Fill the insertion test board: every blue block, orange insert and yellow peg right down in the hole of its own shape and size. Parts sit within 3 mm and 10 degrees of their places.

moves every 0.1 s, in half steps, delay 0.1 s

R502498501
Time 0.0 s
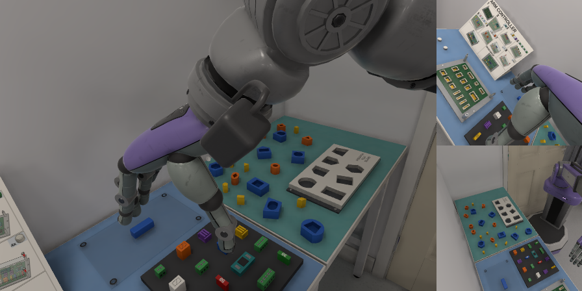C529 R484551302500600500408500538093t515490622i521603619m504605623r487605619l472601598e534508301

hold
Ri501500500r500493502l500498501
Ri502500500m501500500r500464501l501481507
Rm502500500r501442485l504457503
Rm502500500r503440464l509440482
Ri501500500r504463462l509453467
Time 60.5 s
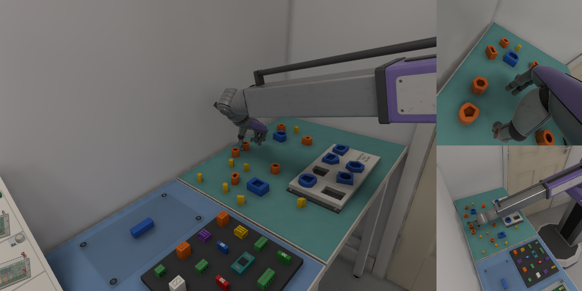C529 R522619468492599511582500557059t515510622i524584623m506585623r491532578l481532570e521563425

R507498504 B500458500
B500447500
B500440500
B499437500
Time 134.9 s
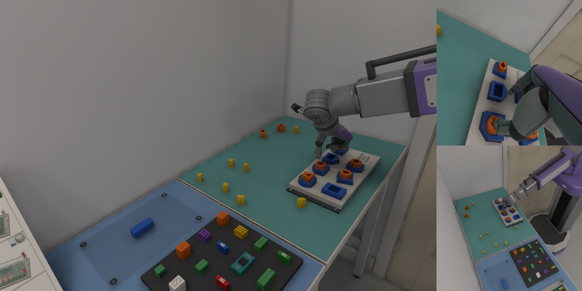C529 R576614442494599513584498554027t515516622i515579623m507536587r492531578l481532570e576557404

R448496599496460498500
R446496603496458498500
R449496602496456498500
R450500596497456496500
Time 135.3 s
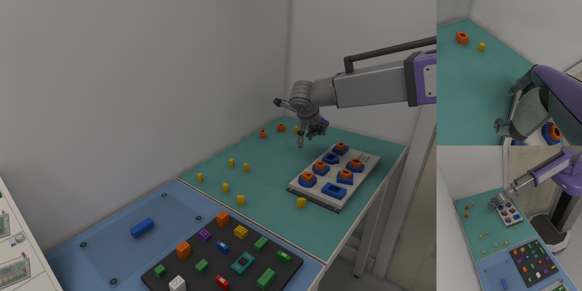C529 R566613462493599507566499575027t515516622i515579623m507536587r492531578l481532570e571557420

R451502594497456496500
R449504598497458496500
R447502601497458496500
R445498600497458496500
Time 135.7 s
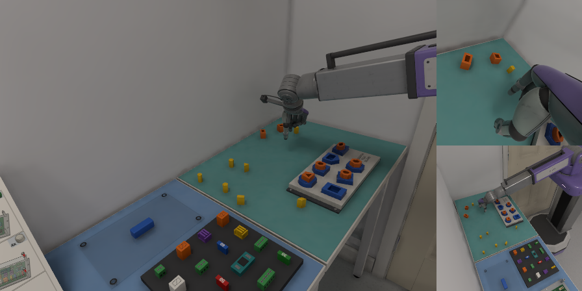C529 R557614479495600503545500589027t515516622i515579623m507536587r492531578l481532570e567557432

R445496598500460496500
R445496598500464496500
R449506593499468497500
R457520581499472497500
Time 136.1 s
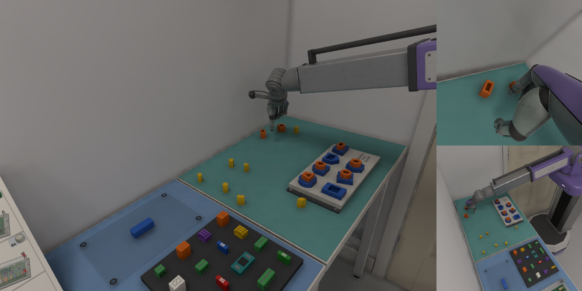C529 R544614501499600500517500599027t515516622i515579623m507536587r492531578l481532570e559558455

R472530560501478498500
R484534532502484501500
R496526512502492501500
R502512501
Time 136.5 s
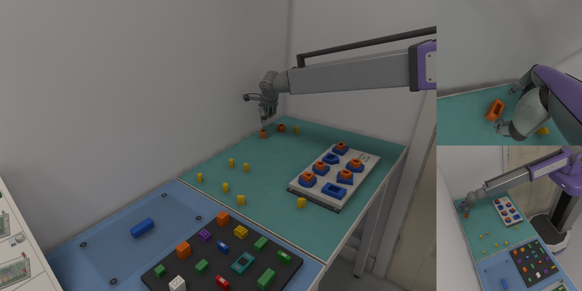C529 R540620510500600500506500600027t515516622i515579623m507536587r492531578l481532570e557562463

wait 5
R501498498
hold
hold
hold
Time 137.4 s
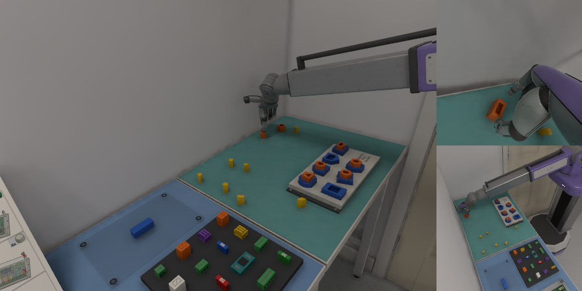C529 R540621510500600500506500600027t515516622i515579623m507536587r492531578l481532570e557564463

R500512500500498500500t500504500i500502500
R498524499i500501500
R497528496
R499522497499500502500t500501500
R501512498
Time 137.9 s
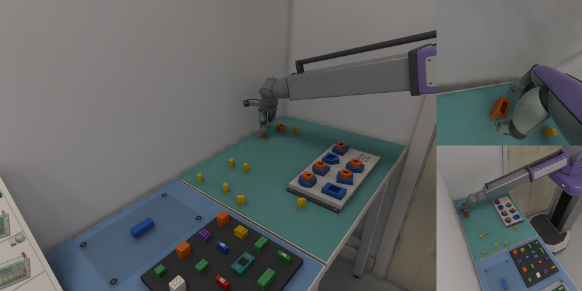C529 R540626509500600500505500600024t515519622i515580623m507536587r492531578l481532570e557568463

hold
Rt500501500m500500499l501500500
Rt501507498i501493500m500499497r500500497l501500498
Rt500499500i500502500m499500500r499500500l501500500
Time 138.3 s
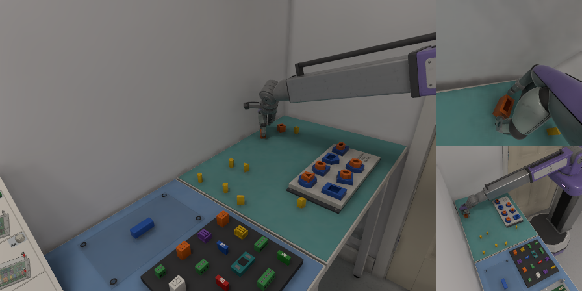C529 R540627509500600500505500600021t515521622i515579623m507536586r492531578l482532570e557569463

Rt500501501i500501500l500500501
Rt500501501i500501500r500500501
Rt500503500i499500500
Rt500504500i500501500
Rt500504500i500501500
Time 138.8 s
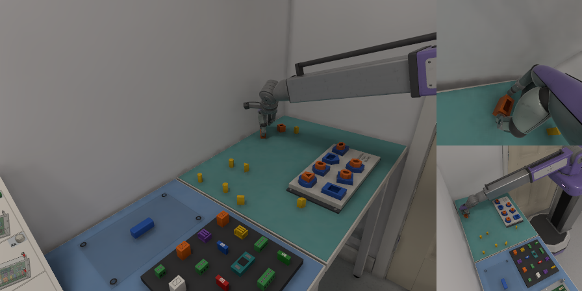C529 R540627509500600500505500600019t515524622i515580623m506536587r491531578l482532570e557569463

hold
Rt500504500
Rt500504500
hold
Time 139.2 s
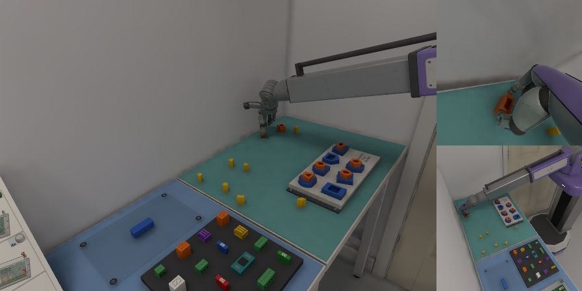C529 R540627509500600500505500600014t515528622i515580623m506536587r491531578l482532570e557569463

Rt500504500
Ri500505500
Rt500504500
R501492498t500504500
R501484498t499504500
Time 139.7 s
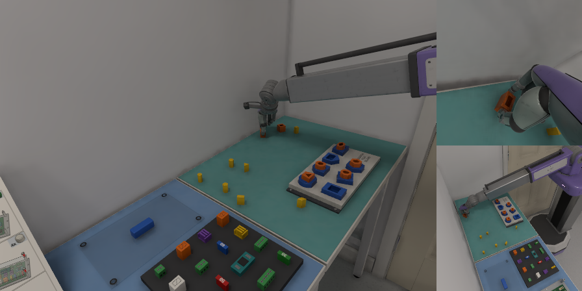C529 R540627509500600500505500600012t516533622i516584623m506536587r491531578l482532570e557569463

R504472497t499503500
R505464498t500503500
R504468500
R503482499t500502500
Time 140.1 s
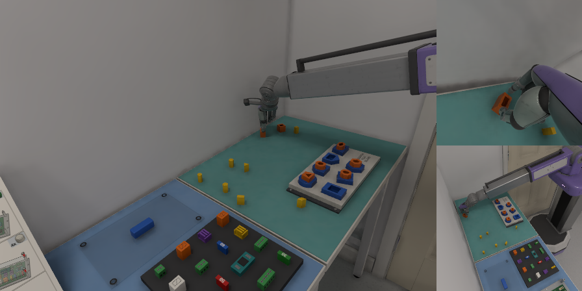C529 R540622509499600500505500600009t515536622i516585623m506536587r491531578l482532570e557565463

Rt500503500
hold
Rt500503500
Rt500503500
Rt500503500
Rt500504499
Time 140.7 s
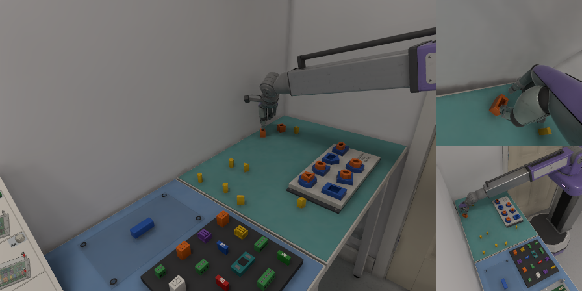C529 R540620509500600500505500600005t516541623i516585623m506537587r491531578l482532570e557563463

Rt500504497i500495500r500500499
Rt501511494i500487500m501498496r500499496l501500497
Rt499502500i499498500m501500500r499500500l501500500
Rt499498502i500499500r500500501
Rt498498502i499498500m500500501
Rt499502500i500498500
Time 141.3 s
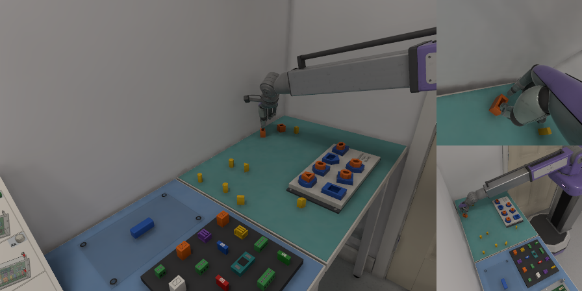C529 R540620509500600500505500600001t516542622i515579623m507537587r491531578l482532569e557563463

Ri500498500
Ri500496500
Ri500492500m500499500
Ri500492500
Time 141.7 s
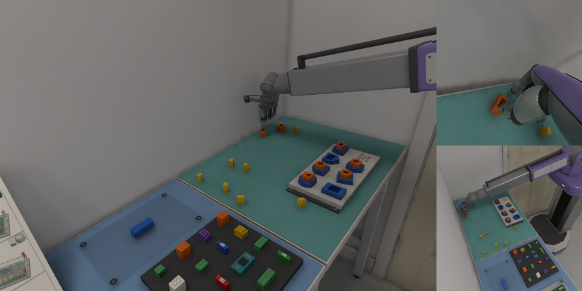C529 R540620509500600500505500600000t516541623i515574623m506537587r492531578l482532570e557563463

Ri500492499
Ri501493499
Ri501496499
Rt499501499i500499500
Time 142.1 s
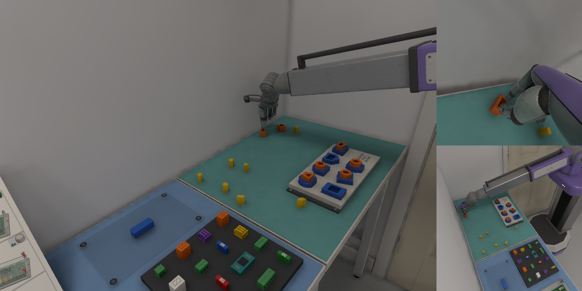C529 R540620509500600500505500600000t516541623i516564622m506537587r492531578l482532570e557563463

Ri499502501
Rt499501499
Rt499501499i500499500
Ri501496499
Rt499500499i501495499
Rt499500500i500499500
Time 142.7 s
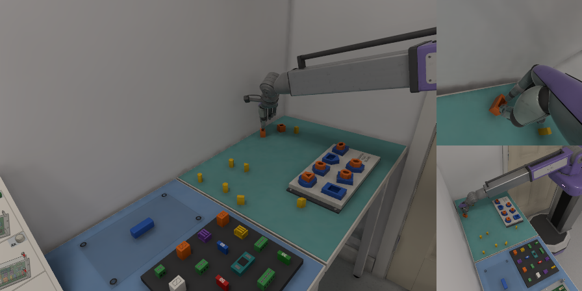C529 R540620509500600500505500600000t516540622i516562622m506537587r492531578l482532570e557563463

Rt499499500i499503501
hold
Ri500498500
Ri501496499
Ri501495499
hold
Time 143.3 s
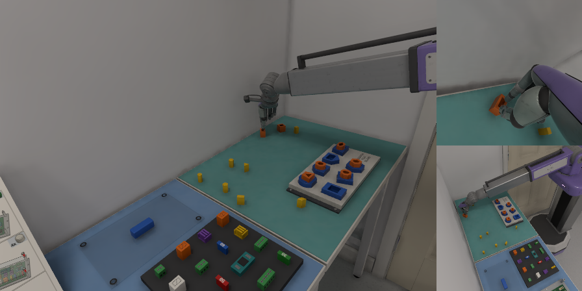C529 R540620509500600500505500600000t516539622i516560622m506536587r492531578l482532570e557563463

Ri499504501
hold
Ri499502501
Ri500497500
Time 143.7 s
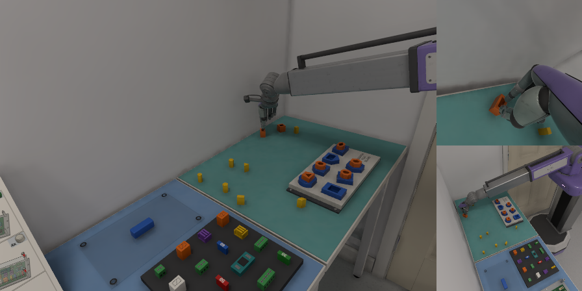C529 R540620509500600500505500600000t516539622i516563622m506536587r492531578l482532570e557563463

Ri501496499
Ri501495499
hold
Ri500499500
Ri500499500
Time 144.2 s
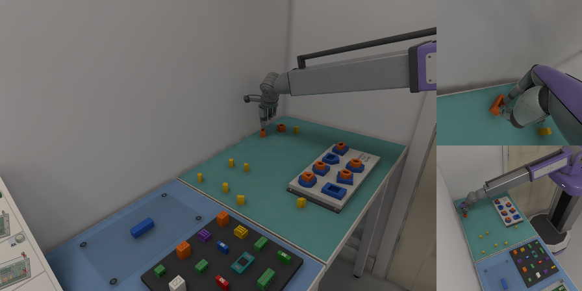C529 R540620509500600500505500600000t516539622i517557621m506536587r492531578l482532570e557563463

R502496501t499496500i499503501
R503496504500502509500t500493500i499507501
R505496507502502519500t500490500i499510502
R508498511502504528500t500489500i499511501
R509500513503506530500t499489500i499511501
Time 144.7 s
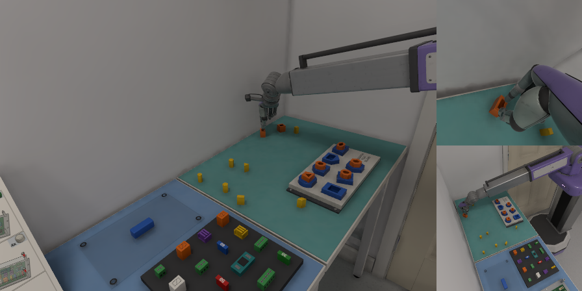C529 R540620510494600500506500600002t515532622i516563622m506536587r492531578l482532570e560563463

R506504510502506528500t500489500i500511500
R506504505503504521500t500490500i500509500
R504502500
hold
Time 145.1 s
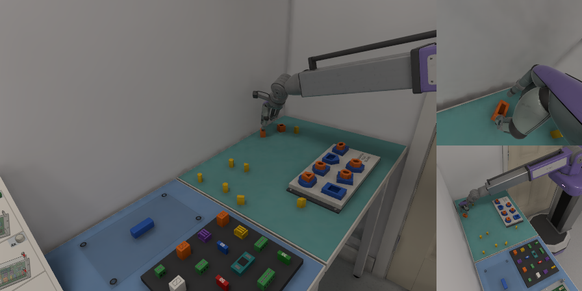C529 R540621512475597502509500600024t515518622i515578623m506536587r492531578l482532570e568566464

hold
hold
R502500501t500502500i500503500
R502512501t500503500i500502500
R502524501501498503500t500503500i500501500
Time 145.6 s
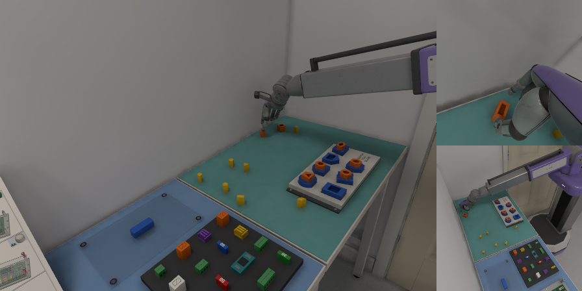C529 R541622512475597502509500600027t515517622i515580623m506536587r492531578l482532570e568566464

R503528499i500499500
R503524499
R503514499
Ri500499500
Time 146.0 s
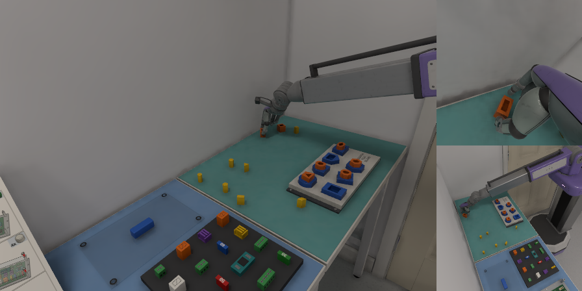C529 R541627512474596502508500600024t515519622i515579623m506536587r492531578l482532570e568572464

Rt500497500
Ri500499500
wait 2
Ri500499500
hold
Rt500504499m500500499r500500499
Rt500501500i500504500m500500499
Rt500503500i499500500m499500500
Rt500502500m500500501
Rt500503500i500500499
Rt500503500
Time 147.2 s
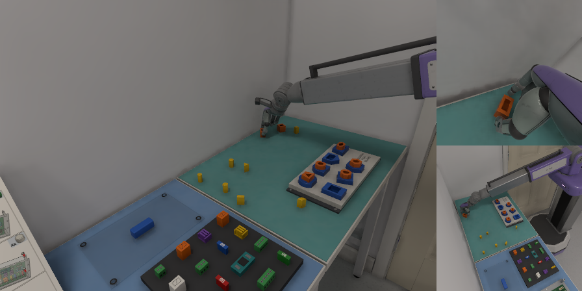C529 R541627512474596502508500600022t515521622i515579623m506536587r492531578l482532570e568572464

Rt500503500
Rt500503500i500505500
Rt500503500
Rt500503500
Rt500503500i500502500
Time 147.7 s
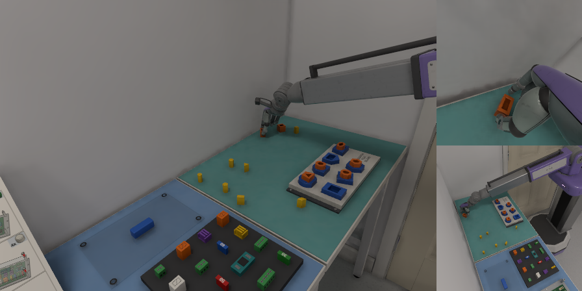C529 R541627512474596502508500600021t515524622i515584623m506536587r492531578l482532570e568572464

Rt500503500
Rt500503500
Rt500503500
Rt500503500
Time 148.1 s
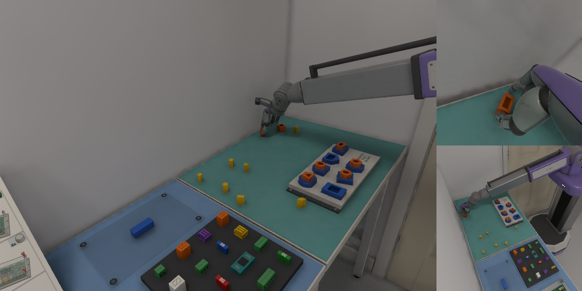C529 R541627512474596502508500600018t515527622i515585623m506536587r492531578l482532570e568572464

hold
Rt500503500
hold
Rt500503500
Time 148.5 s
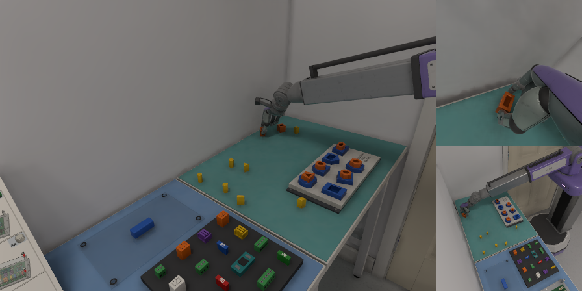C529 R541627512474596502508500600015t516530622i515585623m506536587r492531578l482532570e568572464

Rt500503500
hold
Rt499503500
Rt499503500
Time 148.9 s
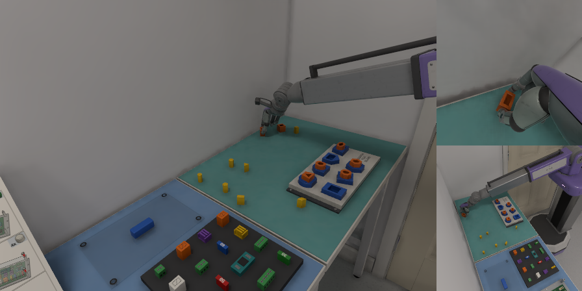C529 R541627512474596502508500600012t516533622i515585623m506536587r492531578l482532570e568572464

hold
Rt500503500
R503492499
R503482499t500499499i500499500
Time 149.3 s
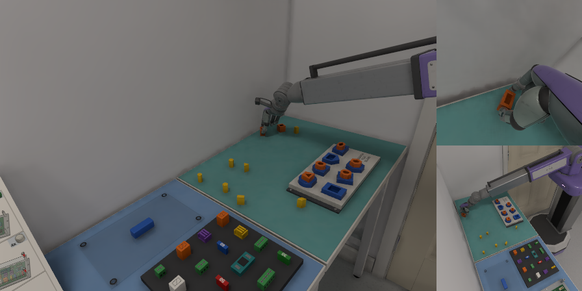C529 R541627512474596502508500600010t515536622i515585623m506536587r492531578l482532570e568572464

R503472499t501505497i501490501m500499498r500500498l500500499
R503466499t502513494i501483500m500498496r500499496l501499497
R502468501t502517492i501480499m500498496r500499496l502499496
Rt502517493i501482499m500498496r500499496l502500496
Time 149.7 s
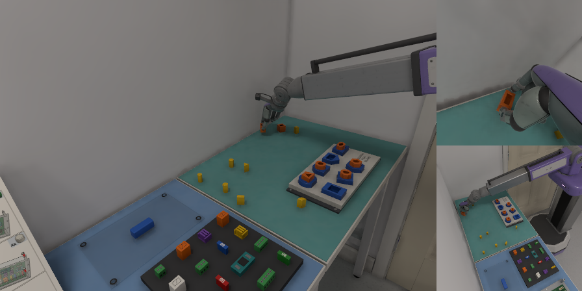C529 R541622512474596503508500600007t515536621i516581623m506535584r492531576l482531568e569568464

Rm500498496r500499496l502500496
Rt502518493m500498496r500499496l501499496
Rm500499496r500499496l501499496
R501494498m500499496r500499496l500499496
R504482493500504500500m500499496r500499496
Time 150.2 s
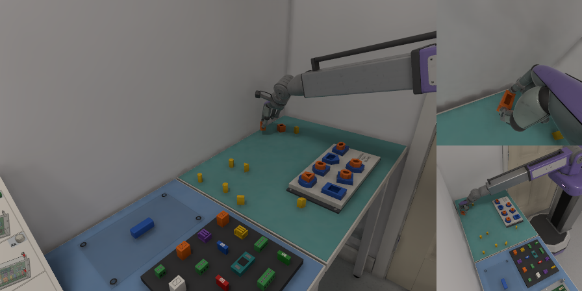C529 R541621513474596502508500600005t515536621i515581623m506532578r492529570l484530561e569566464

R509466487500508500500m500499496r500499496l500500498
R526464462500512500500m500499496r500500496
R544470435500516500500
R557482412500522500500m500500498r500500497l500501499
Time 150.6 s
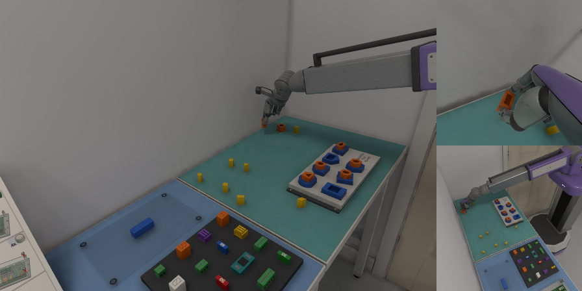C529 R544616508474596504515500599005t515536621i515581623m507531573r492528567l483530558e571561456

R563492404500526500500
R564500402500528500500t502517493m500501498r500500497
R566500403500530500500
R564500402500530500500
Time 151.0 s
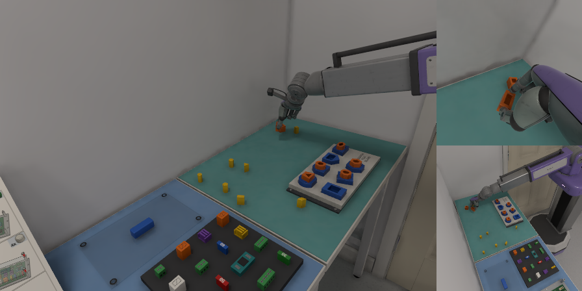C529 R555614492474596508530499596005t515536621i515581623m507531572r492528565l483531557e577559441

R566504399500532500500
R565504401498532499500
R569500402498532499500
R568498404499528497500
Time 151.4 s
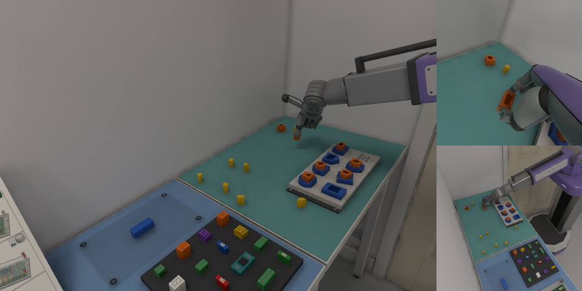C529 R569615470476596515552499586005t515536621i515581623m507532571r492528564l483531556e586559418

R568498404501526498500
R564498411500524500500
R560500420498520499500
R541510445498514499500
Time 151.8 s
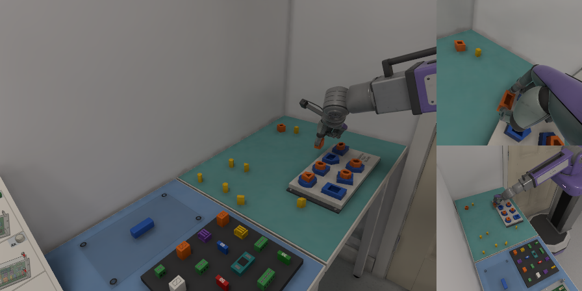C529 R581614454479596519564499577005t515536621i515581623m507532571r492528564l483531556e592558405

R522520469498508499500
R509518487
hold
hold
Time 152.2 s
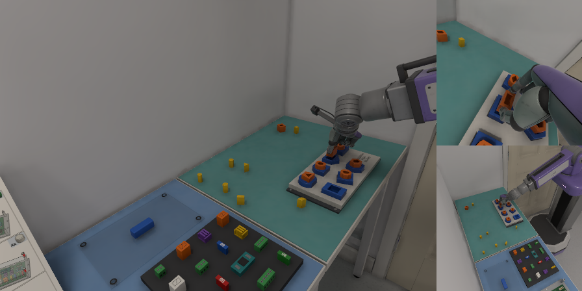C529 R586617446481596520569499572005t515536621i515581623m507532571r492528564l483531556e595560398

hold
R502502501
R500506500500502500500
R500510500
R500512500
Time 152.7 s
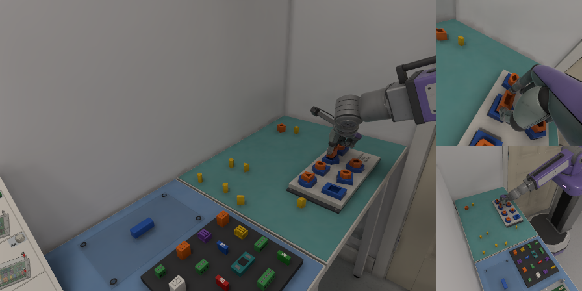C529 R586618446481596520570499572005t515536621i515581623m507532571r492528564l483531556e595560398

R502512501
R502514501
R502514501
R502512501
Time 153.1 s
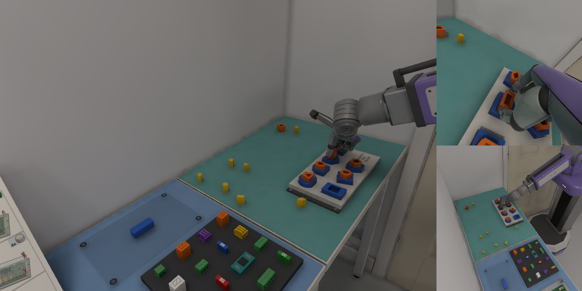C529 R586620446481596520570499571005t515536621i515581623m507532571r492528564l483531556e595562399

R502506501
R502502501
hold
hold
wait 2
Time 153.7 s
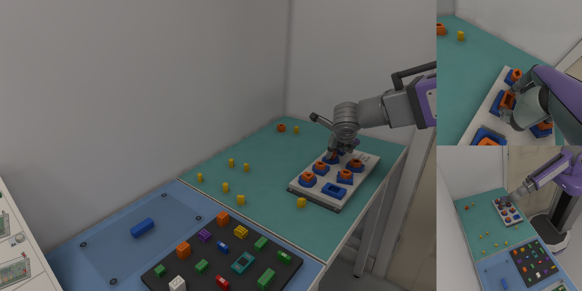C529 R586622446481596520570499572005t515536621i515581623m507532571r492528564l483531556e595564399

R501502503
hold
Rt503515494i501484499m500501499
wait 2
R500502500t501508497i501492500r500500499
R500504500t499500500i501500500r500499500
